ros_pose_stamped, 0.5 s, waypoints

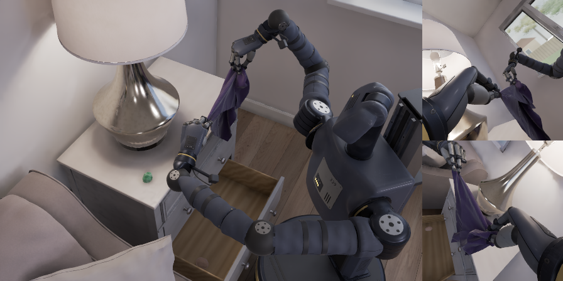R 237 -504 976, 18 0 -98, 98 0 18, 0, tips 13 36 125, 24 46 124, 6 49 126, -10 43 56, -22 42 51. L 415 -294 960, -54 -77 -34, 20 28 -94, 0, tips 16 -42 125, 25 -51 126, 6 -46 125, -10 -43 56, -22 -42 51. Camera 692 661 2007, -19 -63 -75, -96 28 1
right_pose: {position: {x: 0.2365, y: -0.5045, z: 0.9763}, orientation: {x: 0.705, y: 0.703, z: 0.064, w: 0.065}}
right_gripper: {position: 0.0000}
right_thumb: {thumb_x: 0.0133, thumb_y: 0.0360, thumb_z: 0.1252}
right_index: {index_x: 0.0242, index_y: 0.0463, index_z: 0.1243}
right_middle: {middle_x: 0.0064, middle_y: 0.0491, middle_z: 0.1261}
right_ring: {ring_x: -0.0098, ring_y: 0.0430, ring_z: 0.0559}
right_little: {little_x: -0.0216, little_y: 0.0417, little_z: 0.0511}
left_pose: {position: {x: 0.4150, y: -0.2939, z: 0.9598}, orientation: {x: -0.248, y: -0.781, z: 0.547, w: 0.173}}
left_gripper: {position: 0.0000}
left_thumb: {thumb_x: 0.0164, thumb_y: -0.0424, thumb_z: 0.1248}
left_index: {index_x: 0.0246, index_y: -0.0505, index_z: 0.1258}
left_middle: {middle_x: 0.0062, middle_y: -0.0458, middle_z: 0.1249}
left_ring: {ring_x: -0.0105, ring_y: -0.0429, ring_z: 0.0558}
left_little: {little_x: -0.0219, little_y: -0.0419, little_z: 0.0511}

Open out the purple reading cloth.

right_pose: {position: {x: 0.2377, y: -0.5066, z: 0.9741}, orientation: {x: 0.706, y: 0.703, z: 0.064, w: 0.065}}
right_thumb: {thumb_x: 0.0192, thumb_y: 0.0744, thumb_z: 0.1062}
right_index: {index_x: 0.0177, index_y: 0.0309, index_z: 0.1163}
right_middle: {middle_x: 0.0035, middle_y: 0.0305, middle_z: 0.1149}
right_ring: {ring_x: -0.0100, ring_y: 0.0432, ring_z: 0.0557}
right_little: {little_x: -0.0212, little_y: 0.0417, little_z: 0.0511}
left_pose: {position: {x: 0.4154, y: -0.2948, z: 0.9581}, orientation: {x: -0.242, y: -0.782, z: 0.546, w: 0.178}}
left_thumb: {thumb_x: 0.0195, thumb_y: -0.0774, thumb_z: 0.1060}
left_index: {index_x: 0.0184, index_y: -0.0326, index_z: 0.1174}
left_middle: {middle_x: 0.0034, middle_y: -0.0310, middle_z: 0.1145}
left_ring: {ring_x: -0.0107, ring_y: -0.0430, ring_z: 0.0558}
left_little: {little_x: -0.0212, little_y: -0.0411, little_z: 0.0518}
